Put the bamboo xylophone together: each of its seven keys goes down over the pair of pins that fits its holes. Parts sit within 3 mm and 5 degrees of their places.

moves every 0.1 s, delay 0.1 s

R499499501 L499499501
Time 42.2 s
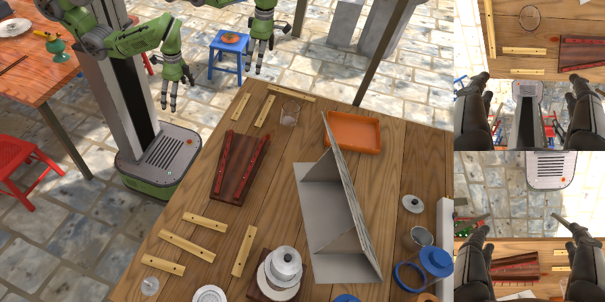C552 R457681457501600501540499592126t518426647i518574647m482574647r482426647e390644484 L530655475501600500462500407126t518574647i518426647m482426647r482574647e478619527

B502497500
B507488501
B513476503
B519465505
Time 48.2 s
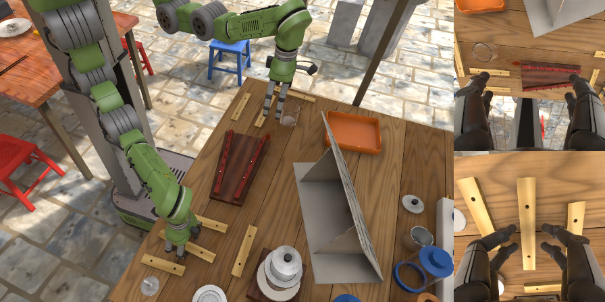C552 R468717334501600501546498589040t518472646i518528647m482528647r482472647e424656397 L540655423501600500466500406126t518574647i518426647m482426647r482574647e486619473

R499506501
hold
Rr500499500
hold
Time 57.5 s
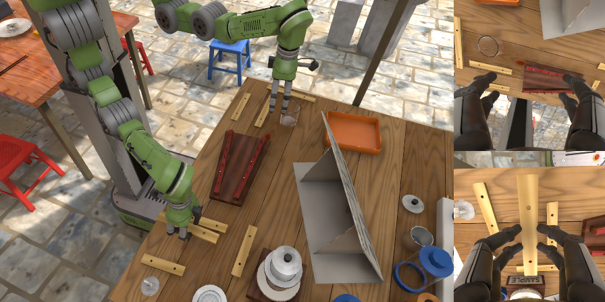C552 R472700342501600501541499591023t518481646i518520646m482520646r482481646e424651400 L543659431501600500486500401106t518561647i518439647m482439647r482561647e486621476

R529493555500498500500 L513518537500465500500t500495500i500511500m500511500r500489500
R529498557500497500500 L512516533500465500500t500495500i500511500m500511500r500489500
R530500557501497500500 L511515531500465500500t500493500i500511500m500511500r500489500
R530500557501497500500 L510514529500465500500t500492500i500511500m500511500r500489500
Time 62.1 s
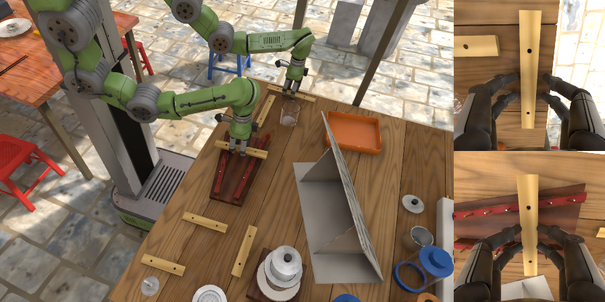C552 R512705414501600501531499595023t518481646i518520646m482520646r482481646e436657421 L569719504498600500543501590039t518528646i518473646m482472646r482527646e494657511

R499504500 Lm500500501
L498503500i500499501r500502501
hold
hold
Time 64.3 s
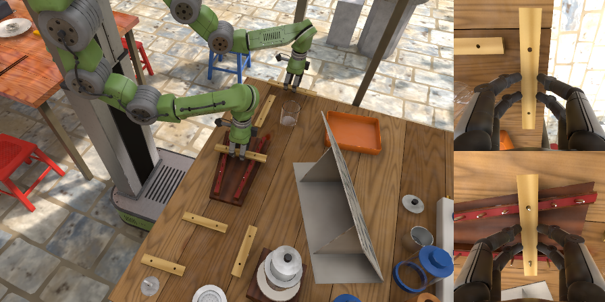C552 R512710414501600501531499595023t518481646i518520646m482520646r482481646e435659421 L569710504499600500543500590023t518519646i518480646m482480646r482519646e494657511

L499491500
hold
hold
R499499500t500507498i500489496m500489496r500510497
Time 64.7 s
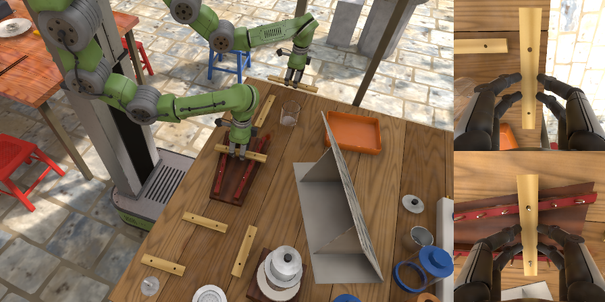C552 R512710414501600501531499595023t518481646i518520646m482520646r482481646e435659421 L569705504498600500543500590023t518519646i518480646m482480646r482519646e495656511

Rt500502499i500496499m500496499r500504499 L499497500
R499498500t500499500i500501500m500501500r500499500 L499489499
R499496500t500499500i500501500m500501500r500499500 L496479496
R499490500t500498500i500502500m500502500r500498500 L486472482
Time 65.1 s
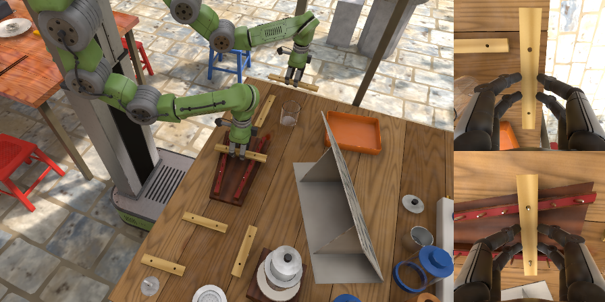C552 R512710414501600501531499595026t518479647i518521646m482521646r482479646e435659421 L569702504498600500543500590023t518519646i518480646m482480646r482519646e495655511

R498484500t500498500i500502500m500502500r500498500 L474470466500499500500
R498477499t500494500i500506500m500506500r500495500 L466476454500498500500
R498473498t500489500i500511500m500511500r500489500 L462484448500497500500
R498479495500499500500t500485500i500516500m500516500r500484500 L460492446500497501500
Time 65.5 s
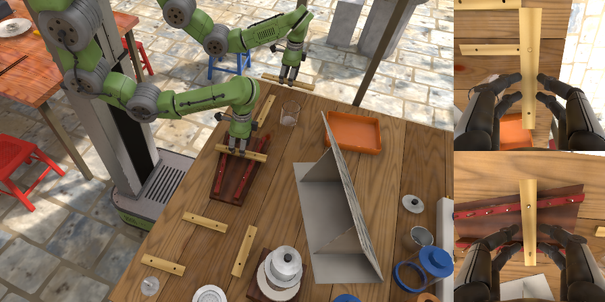C552 R511702414501600501531499595034t518475647i518525646m482525646r482476647e435657421 L558692489499600500541500591023t518519646i518480646m482480646r482519646e490657506

R498489489500496500500t500483500i500518500m500518500r500481500 L459496445500497501500
R498496474500490501500t500482500i500519500m500519500r500481500 L460499445500496501500
R498499458500484500500t500483500i500518500m500517500r500482500 L460499444500496501500
R497499446500476500500i500512500 L459500444500496501500
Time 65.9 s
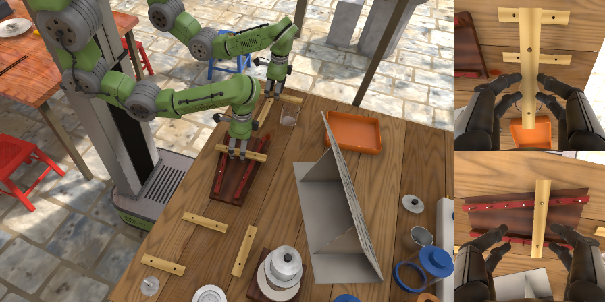C552 R511698406501600501521499598075t518454647i518545647m482545647r482455647e436654419 L541690466499600501536500593023t518519646i518480646m482480646r482519646e479656498

R496499441500470500500 L458503445500497501500
R495498440499466500500 L458506446499497501500
R495500442499465500500 L460509449499497501500
R496500444499464499500 L466515458
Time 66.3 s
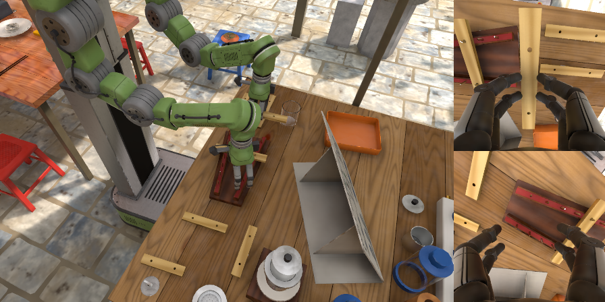C552 R509698381500600502476498597092t518446647i518554647m482553647r482446647e439650411 L524692442499600501531499595023t518519646i518480646m482480646r482519646e471656490

R496500445499464499500 L475519468499499500500
R496501445499465499500 L485518481
R496503443499466500500 L493514492
R496507443499468500500 L498508499
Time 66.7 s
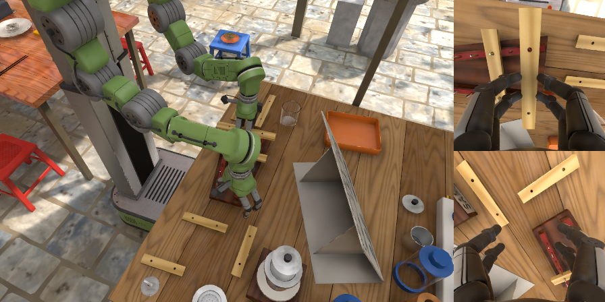C552 R506699357499600503431498572092t518446647i518554647m482553647r482446647e442644400 L515700430499600501530499595023t518519646i518480646m482480646r482519646e468661485

R496510445499472499500
R496516454499479499500
R496519467498487499500
R498518482498494499500 L499499502e499484502
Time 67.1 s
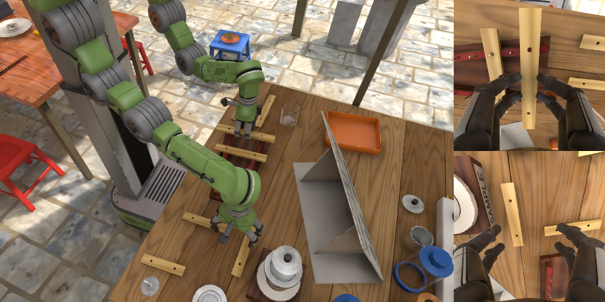C552 R504705335498600503410497543092t518446647i518554647m482553647r482446647e447639386 L515701430499600500530500595023t518519646i518480646m482480646r482519646e467662485

R499513494499498499500
R500506500
R500501502
hold
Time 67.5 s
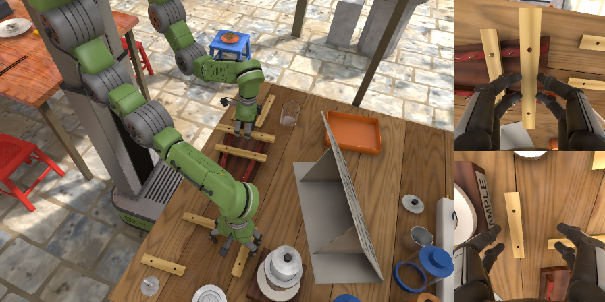C552 R504709331499600502408498540092t518446647i518554647m482553647r482446647e448639383 L515701430499600500530500595023t518519646i518480646m482480646r482519646e467662485

Lt500489496r500487496
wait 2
L500499502
R500498503 L500500503
hold
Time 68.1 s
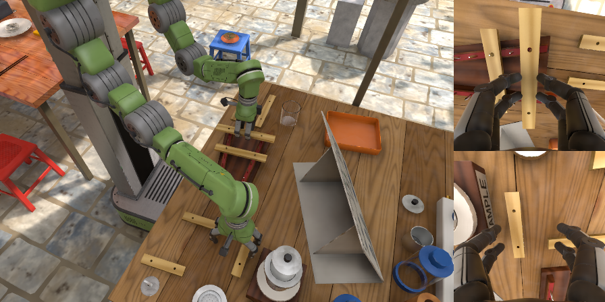C552 R504710331499600502408499540092t518446647i518554647m482553647r482446647e448640383 L515701430499600500530500595023t518519646i518480646m482480646r482519646e467662485

hold
R499499501
hold
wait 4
R498502499500499500500 L501502501
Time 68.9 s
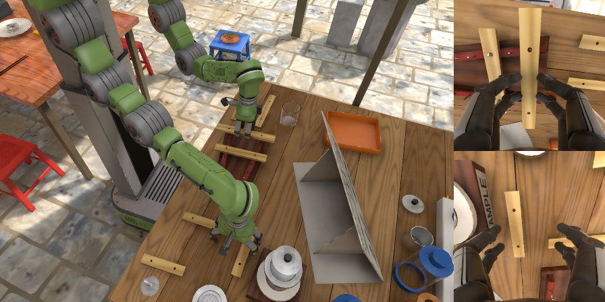C552 R504710331499600502408499540092t518446647i518554647m482553647r482446647e448640383 L515701430499600500530500595023t518519646i518480646m482480646r482519646e467663485

R498505496 L503505501
R498508496 L502505501
R498511498 L500504501
R498513500499499499500 L499504501
